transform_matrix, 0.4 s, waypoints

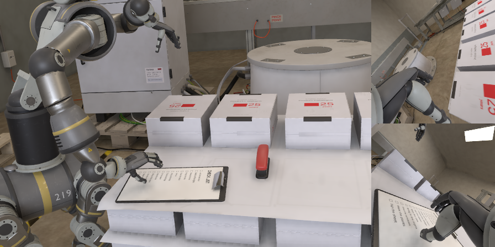R 244 -510 642, 61 6 -79, 79 8 61, 50, tips 12 8 104, 18 71 105, 3 70 105, -11 71 102, -24 72 92. L 590 -95 927, 0 0 -100, -100 0 0, 81, tips 13 10 103, 18 -89 104, 3 -89 105, -11 -90 102, -24 -88 86. Camera -294 -1655 1222, 48 81 -33, 84 -54 -9
right matrix: -0.100 0.787 0.609 0.244 0.995 0.079 0.062 -0.510 0.001 0.612 -0.791 0.642; gripper: 0.050; thumb: 0.012 0.008 0.104; index: 0.018 0.071 0.105; middle: 0.003 0.070 0.105; ring: -0.011 0.071 0.102; little: -0.024 0.072 0.092
left matrix: -0.001 -1.000 -0.002 0.590 -1.000 0.001 0.002 -0.095 -0.002 0.002 -1.000 0.927; gripper: 0.081; thumb: 0.013 0.010 0.103; index: 0.018 -0.089 0.104; middle: 0.003 -0.089 0.105; ring: -0.011 -0.090 0.102; little: -0.024 -0.088 0.086

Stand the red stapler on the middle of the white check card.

right matrix: -0.033 0.857 0.514 0.258 0.999 0.026 0.021 -0.518 0.004 0.514 -0.858 0.685; gripper: 0.054; thumb: 0.012 0.006 0.104; index: 0.018 0.073 0.105; middle: 0.003 0.073 0.105; ring: -0.011 0.074 0.102; little: -0.023 0.075 0.092
left matrix: 0.000 -1.000 -0.002 0.591 -1.000 0.000 0.002 -0.095 -0.002 0.002 -1.000 0.927
